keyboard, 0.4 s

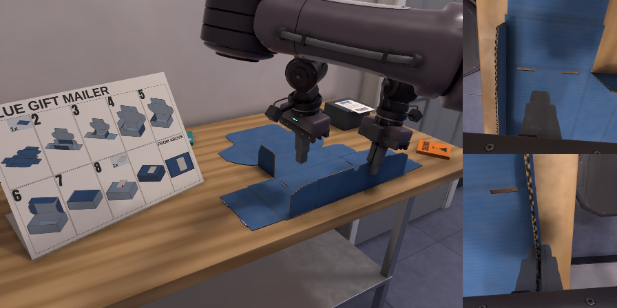R 351 438 770, -18 98 -11, 50 -1 -87, 3. L 164 381 724, 7 99 12, -52 -7 85, 0. Base. Camera 498, 0 46 89, 100 -1 0

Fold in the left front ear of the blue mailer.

R> x3 L> d10 f25 s77 k2 l2
